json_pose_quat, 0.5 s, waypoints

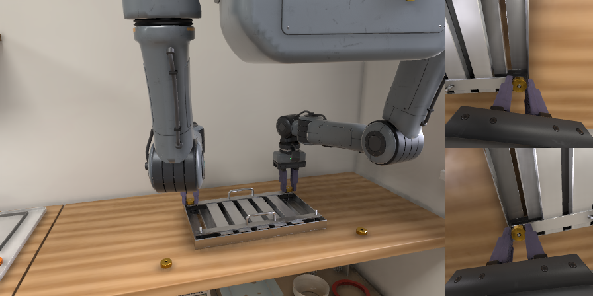R 475 -139 50, 0 0 -100, -1 100 0, 26. L 460 190 50, 1 0 -100, 19 98 0, 26. Base. Camera -473 260 458, 95 -18 -26, -19 -98 -3
{"right": {"position": [0.475, -0.139, 0.050], "rotation": [0.001, 0.004, -1.000, -0.001], "gripper": 0.026}, "left": {"position": [0.460, 0.190, 0.050], "rotation": [0.002, 0.094, 0.996, 0.000], "gripper": 0.026}, "base": [0.000, 0.000, 0.000]}

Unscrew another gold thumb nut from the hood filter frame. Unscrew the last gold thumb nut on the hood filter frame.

{"right": {"position": [0.474, -0.140, 0.051], "rotation": [0.000, 0.525, -0.851, -0.001], "gripper": 0.015}, "left": {"position": [0.458, 0.190, 0.050], "rotation": [0.001, -0.438, 0.899, -0.002], "gripper": 0.015}}
